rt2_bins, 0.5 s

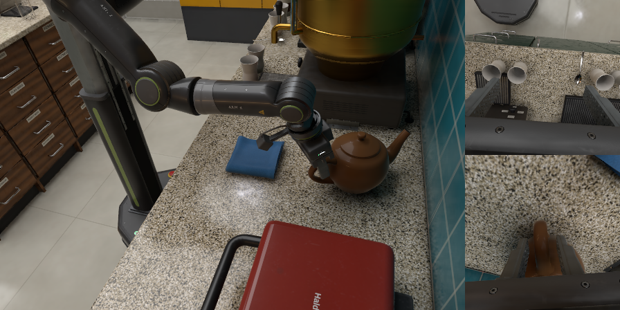R 696 -285 85, 25 18 -95, -58 81 0, 36. L 310 322 344, 0 0 -100, 0 100 0, 110. Camera 739 -851 654, -30 67 -68, 94 32 -10

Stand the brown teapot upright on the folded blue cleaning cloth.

0 139 135 108 128 128 128 172 128 128 128 128 128 128 0
